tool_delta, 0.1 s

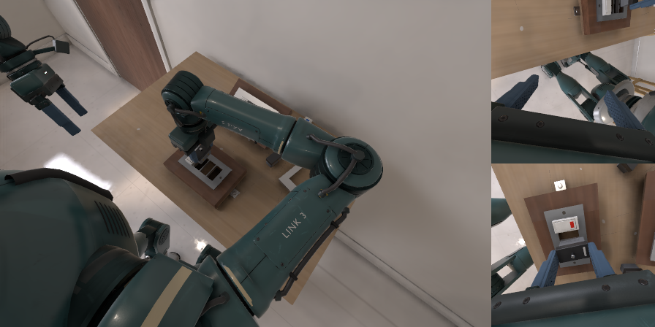R -103 527 295, 0 100 0, 58 0 81, 49. L -394 458 338, 38 87 -32, 39 -47 -80, 110. Base. Camera 647, 2 90 44, 100 -2 0

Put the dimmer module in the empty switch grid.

R505494512501500504490 L501500500 B500500500
